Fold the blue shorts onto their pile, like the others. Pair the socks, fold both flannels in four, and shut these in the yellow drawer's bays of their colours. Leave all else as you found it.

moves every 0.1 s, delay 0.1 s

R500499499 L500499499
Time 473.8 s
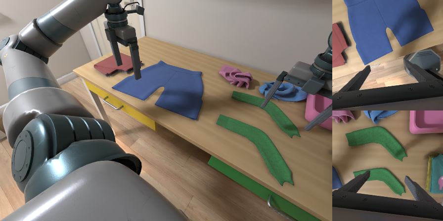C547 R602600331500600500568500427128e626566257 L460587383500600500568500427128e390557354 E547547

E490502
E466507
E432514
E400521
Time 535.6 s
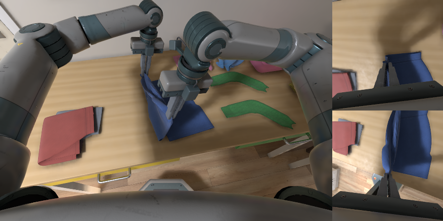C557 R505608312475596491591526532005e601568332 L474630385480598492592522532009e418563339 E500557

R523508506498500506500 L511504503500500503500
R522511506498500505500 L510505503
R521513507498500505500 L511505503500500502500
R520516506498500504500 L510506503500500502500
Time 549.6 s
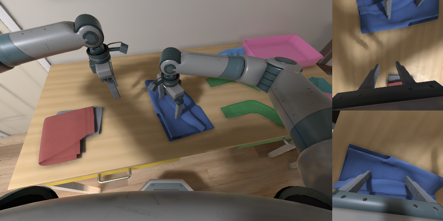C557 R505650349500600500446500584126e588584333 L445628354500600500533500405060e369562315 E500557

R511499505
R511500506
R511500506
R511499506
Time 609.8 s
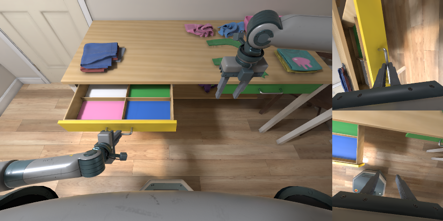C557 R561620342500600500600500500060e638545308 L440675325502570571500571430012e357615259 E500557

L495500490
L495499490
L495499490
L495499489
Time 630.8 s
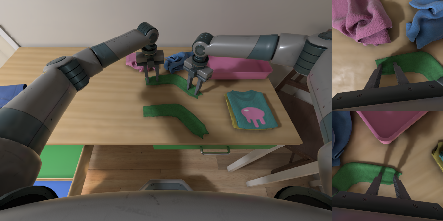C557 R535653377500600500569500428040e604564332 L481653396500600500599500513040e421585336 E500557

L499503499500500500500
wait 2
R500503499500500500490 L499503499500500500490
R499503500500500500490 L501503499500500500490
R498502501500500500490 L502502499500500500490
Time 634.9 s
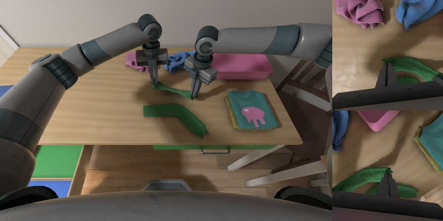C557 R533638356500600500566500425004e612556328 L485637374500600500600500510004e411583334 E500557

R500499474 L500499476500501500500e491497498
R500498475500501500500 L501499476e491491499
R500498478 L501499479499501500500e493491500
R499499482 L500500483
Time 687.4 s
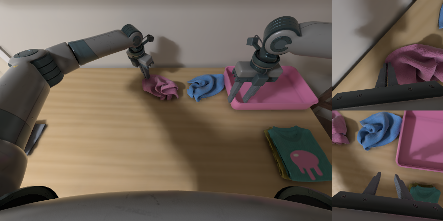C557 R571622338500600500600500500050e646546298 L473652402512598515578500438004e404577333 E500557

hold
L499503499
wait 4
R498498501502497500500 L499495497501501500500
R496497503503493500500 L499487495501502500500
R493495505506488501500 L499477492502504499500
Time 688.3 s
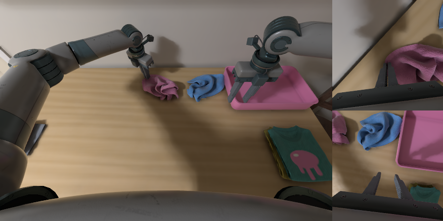C557 R571622338500600501600500502050e646546298 L473651402512598515578500437004e403577333 E500557

R492494506507485501500 L498468490503505498500
R491493506508483502500 L499463489503506498500
R490493507509483502500 L499462488503506498500
R489493508509483502500 L499463488503506499500e486482497
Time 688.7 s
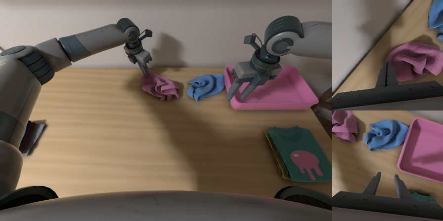C557 R568619341497599510597501522050e647546297 L473639398515597518574502432004e397572331 E500557

R489493508509483503500 L498464488504507499500e485482496
R487493507510483505500 L498464487504508498500e484483495
R487493507510484507500 L499464486505509497500
R486493507510484508500 L499463486505510497500
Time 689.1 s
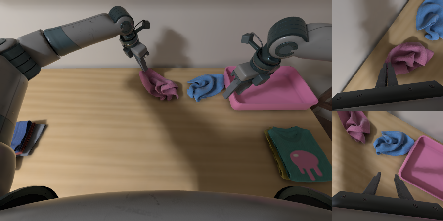C557 R565618344490598519592501540050e649547294 L472628394518596522568504427004e390566329 E500557

R485493508510484508500 L498463486506510497500
R484493508510484508500 L497464486506510497500
R484493508510484508500 L497465485506510497500
R483492507510484508500 L498465485506510497500
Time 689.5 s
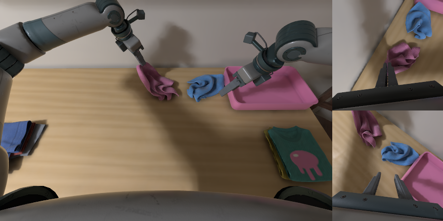C557 R559616347474593528580504560050e652549290 L472614389525593527558508419004e383562326 E500557

R483491508510484508500 L498465484505510497500
R484491508510484509500 L498465483505510497500
R483492507510484509500 L498465482506510497500
R483493507510484509500e504504492 L498465483506510497500e485486490
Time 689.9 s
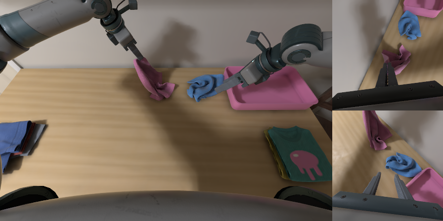C557 R554613350461587532568504573050e654551286 L471603384531590530549511414002e377558322 E500557

R483492506510484508500 L499465483506510498500
R483493506509485509500 L498465484505510498500
R500499499500501500500 L499500500500500500500
R506501497497506497500
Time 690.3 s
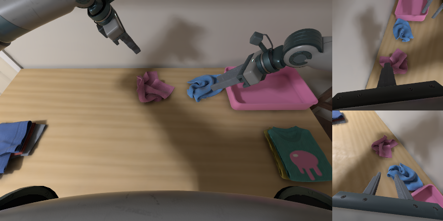C557 R548611352447579532553501585050e655553284 L471592379537587532539517410000e373554319 E500557

hold
L500502501
hold
hold
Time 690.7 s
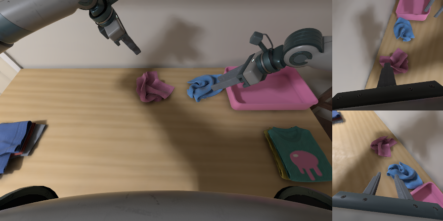C557 R550612351452581533559502581050e655552284 L471596381535588531543515411000e375556320 E500557

hold
Re499505502 L499503501498496500514
L499507503497491501509
L499512505494486501500
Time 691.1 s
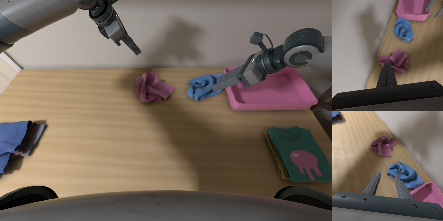C557 R550611351452581533559502581050e655552285 L471596382533589531547513413012e376555321 E500557

L499514506493482501500
L498517506492479501504
L499518506492479502508
L498519506492479502500
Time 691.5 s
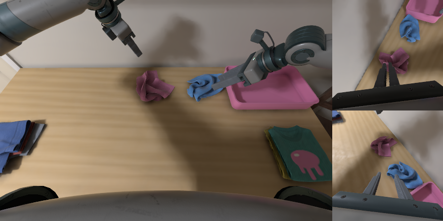C557 R550611352452581533559502581050e655552284 L471601384526592530564507423016e380556325 E500557

L499518506491479502505
L498519507492478502500
L499519507492479502504
L499519506492479502500
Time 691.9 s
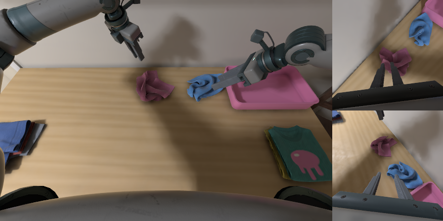C557 R550611351452581533559502581050e655552284 L470609387515596525583501444025e387558328 E500557

L499518505491479502505
L499517505492479501500
L499518506492479502504
L499518506492479502500e520504509
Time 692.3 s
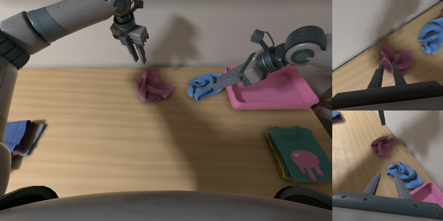C557 R550611351452581533559502581050e655552284 L470616389508598517595498468034e394560332 E500557

L499518506492479502505
L499517506492479501500
L499516505492479501503
L499516504492480502500
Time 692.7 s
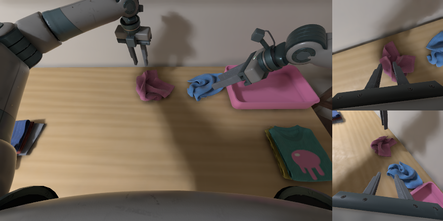C557 R550610351452581533559502581050e655551284 L470621392503600508600498494042e401561335 E500557

L499514503493483502500
L500511502495487501500
L500508502497490500500
L499504501
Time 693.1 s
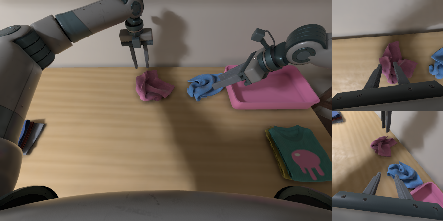C557 R550610351452581533559502581050e654551284 L470626393500600501599500511042e406563336 E500557

L499501500500498500505
hold
L499499499500500500500
L499499499500500500497
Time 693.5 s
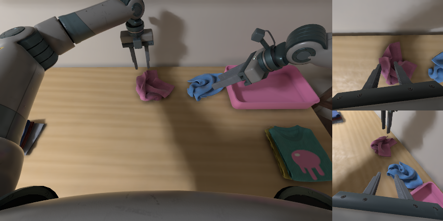C557 R550610351452581533559502581050e655551284 L470627393500600500599500514047e406564336 E500557

hold
hold
L499503499
L499506499
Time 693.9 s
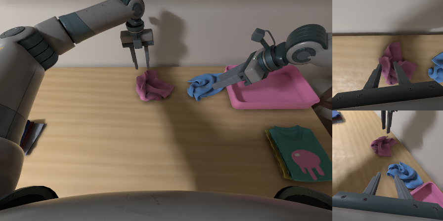C557 R550610351452581533559502581050e655551284 L470627393500600500599500514044e406564336 E500557

L499512500
L499515500
L499517500
L500517499
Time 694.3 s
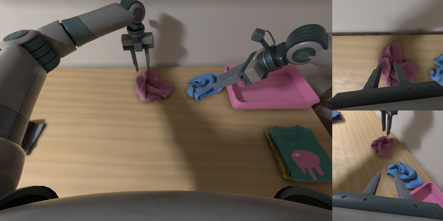C557 R550610351452581533559502581050e655551284 L470632394500600500599500514044e407567336 E500557

L501517500
L501517500
L500518500
L500518500e505507500
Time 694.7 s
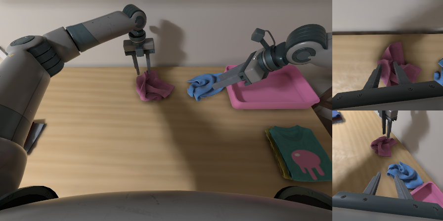C557 R550610351452581533559502581050e655551284 L471639394500600500599500514044e408570336 E500557

L500516500
L500514500
L499511499
L499508499
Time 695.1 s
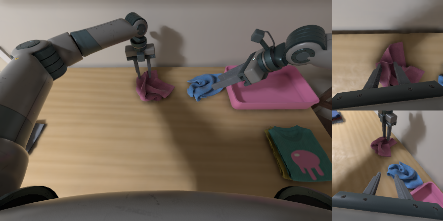C557 R550610351452581533559502581050e655551284 L471645394500600500599500514044e408573336 E500557

hold
L499501499
hold
hold
L499499499500500500491
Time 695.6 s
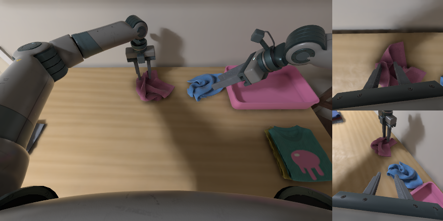C557 R550610351452581533559502581050e655551284 L471646394500600500599500514044e408573335 E500557

hold
hold
hold
L499499499500500500491
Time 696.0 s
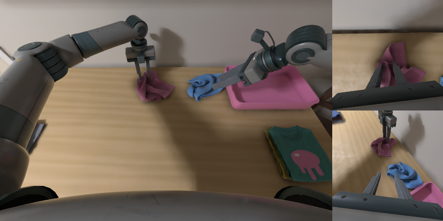C557 R550610351452581533559502581050e655551284 L471646394500600500599500514035e409573335 E500557

hold
hold
hold
L500499499500500500490
hold
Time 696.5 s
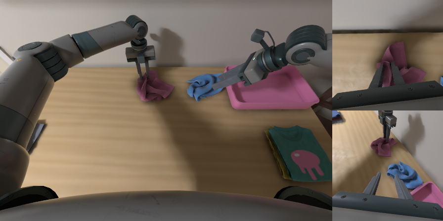C557 R550610351452581533559502581050e655551284 L471646394500600500599500514017e409573335 E500557

hold
L499499499
L499499499500500500492
hold
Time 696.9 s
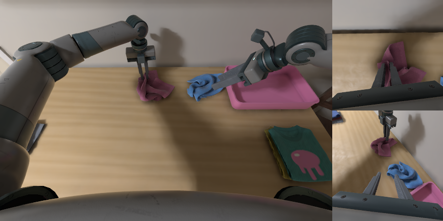C557 R550610351452581533559502581050e655551284 L471646394500600500599500514007e409573336 E500557

L499499499500500500503
hold
L499499499501500500495
hold
hold
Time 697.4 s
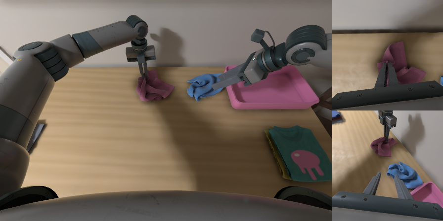C557 R550610351452581533559502581050e655551284 L471646394499600500599501514003e409573335 E500557

hold
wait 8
L499494499501500500500
L500489498503499500500
L500483497506498501500
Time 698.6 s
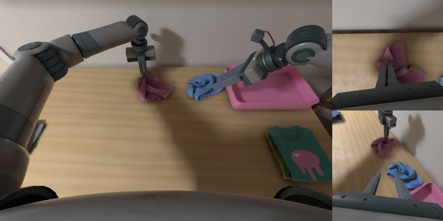C557 R550610351452581533559502581050e655551284 L471645394499600501599501514003e408573335 E500557

L501479495508498501500
L501476494509498501500
L501475494509498501500
L501475494509497501500
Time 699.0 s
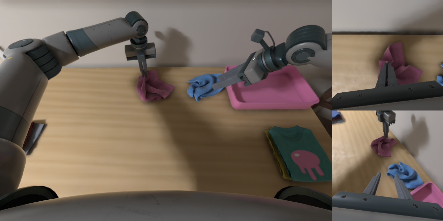C557 R550610351452581533558502581050e655551284 L471638393498599511599500516003e403569334 E500557

L500476494509497502500
L499476493508497502500
L499476493508497502500e493487499
L499476493508496501500e495486500
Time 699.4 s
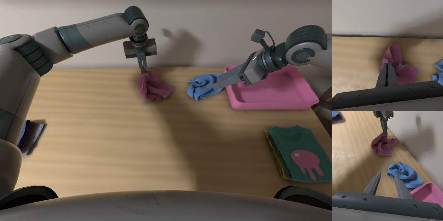C557 R550610351452581533559502581050e655551284 L472629391495598521598500520003e400566334 E500557

L499477492507495502500
L498476491506494502500
L498476490506494502500
L498476490506494502500
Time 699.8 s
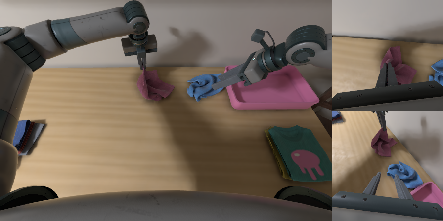C557 R550610351452581533559502581050e655551284 L471621388492595530597501526003e399561334 E500557

L497476490506494502500
L496476490506494502500
L496477490506494502500
L497477490506493502500
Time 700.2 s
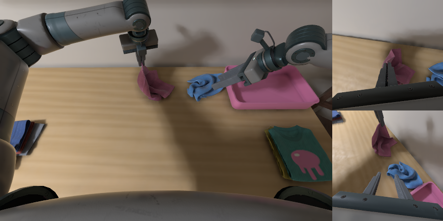C557 R550610351452581533559502581050e655551284 L471613385487592536595500533003e399557334 E500557

L497476490506493502500e503485502
L497477490506494502500e504478502
L496477490505494502500e503470501
L495477490504494502500e503466500
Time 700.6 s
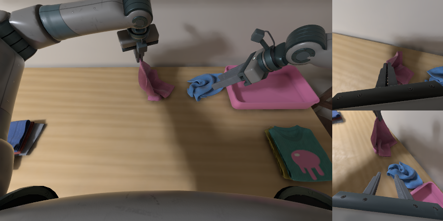C557 R550611351452581533558502581050e655552284 L470604381481589543591500540003e399550335 E500557

L495477489503494502500e504464499
L495476489503494502500e504463498
L495476489503494502500e505462497
L494477488503495502500e505462496
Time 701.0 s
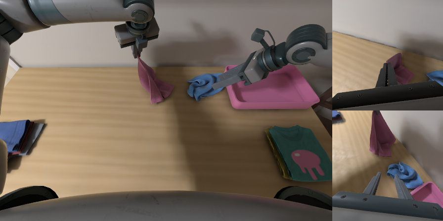C557 R550610351452581533559502581050e655551284 L468597379477586545589500546003e400536334 E500557

L494477488503495502500e505462495
L493476489503494502500e506461493
L493476489503494502500e507462492
L493478490503495502500e506470493
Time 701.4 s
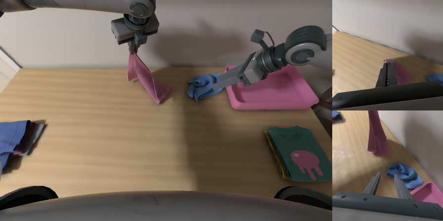C557 R550610351452581533559502581050e655552284 L467589375471584547586500552003e402523332 E500557

L494480491503495502500e505473493
L495486492e505478494
L496489495502497501500e505481494
R499499499 Le503488497
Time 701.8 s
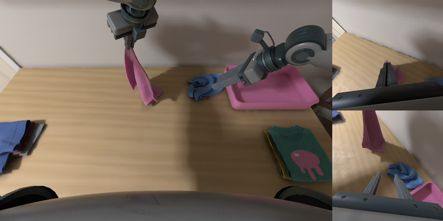C557 R550610352452581533559502581050e654552285 L465583372467582548583500556003e404514329 E500557

L498496498
hold
hold
hold
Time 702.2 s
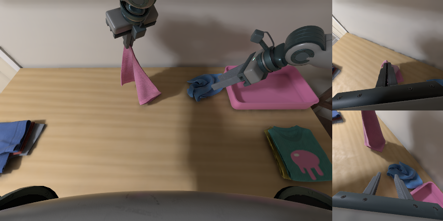C557 R550611352452581533559502581050e654552285 L464582372466581548582500557003e404512328 E500557

hold
R499497499 L500498499
R499493499e499494502 L499493499e501496501
R499486499e499487502 L499486499e501489501
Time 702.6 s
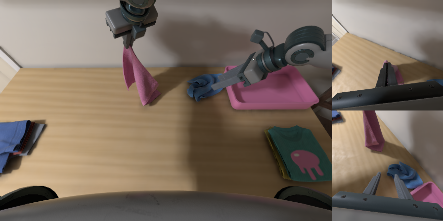C557 R550610352452581533559502581050e654551285 L465582372466581548582500557003e404512328 E500557

R499478499e499479502 L499478498e500481501
R499472499e499474502 L499472498e500475500
R499466499e499471502 L499467498e500472499
R499468499e499473502 L499468499e500473499
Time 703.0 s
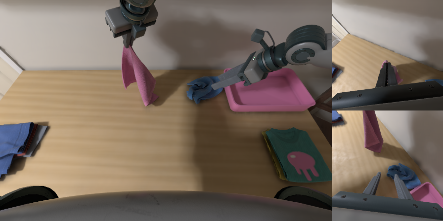C557 R550610352452581533559502581050e654550284 L465581372466581548582500557003e404510328 E500557

R499472499e499475502 L499473499e501476500
R499501500 L499500500500500500500
L499501499
hold
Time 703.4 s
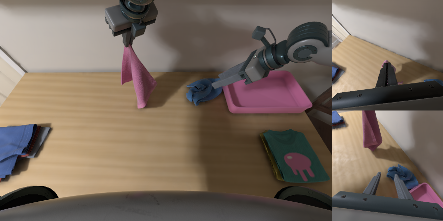C557 R550608352452581533559502581050e654550285 L464581372466581548582501557003e404511328 E500557

hold
hold
hold
hold
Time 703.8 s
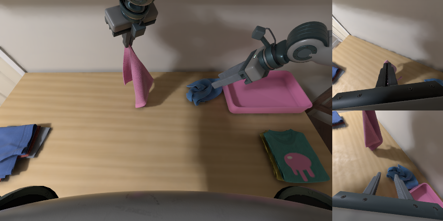C557 R550608352452581533559502581050e654550285 L464581371466581548582501557003e404511328 E500557

hold
Le499510504
Le497522508
Le496532511
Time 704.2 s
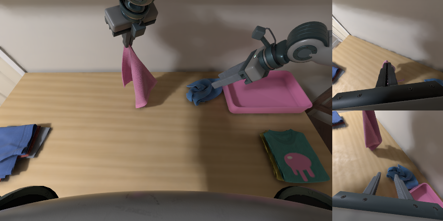C557 R550609352452581533559502581050e654550285 L465581371467581547582501557003e403514329 E500557

R499499499 Le497535511
Le499535510
Le500527508
hold
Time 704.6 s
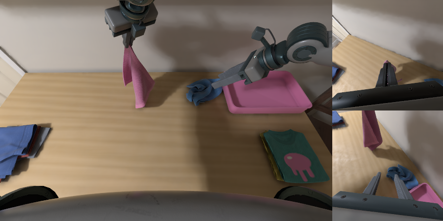C557 R550609352452581533559502581050e654550285 L465581371467582547582501557003e402526332 E500557

hold
hold
hold
hold
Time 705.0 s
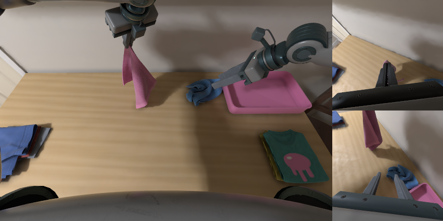C557 R550609352452581533559502581050e654551285 L464582371466581548582501557003e402528333 E500557

E500492
E500468
E500435
E500407
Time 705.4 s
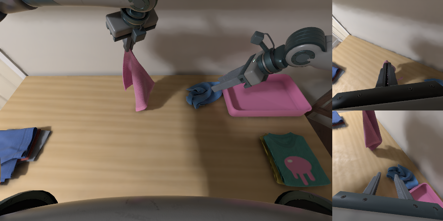C553 R550611351452581533559502581050e654552284 L464583370466581548582501557003e402529332 E500553

E500397
E500407
E500437
hold
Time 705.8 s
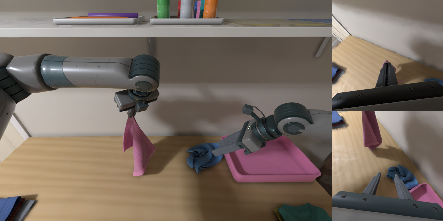C530 R550619348452581533559502581050e654561281 L464592367466581548582501557003e402538329 E500529

hold
hold
hold
hold
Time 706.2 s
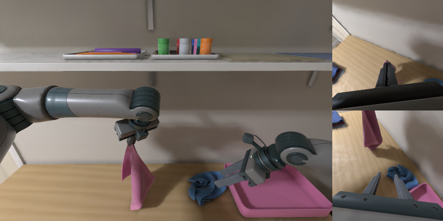C525 R550621348452581533559502581050e654562280 L464593367466581548582501557003e402539329 E500525

hold
hold
hold
hold
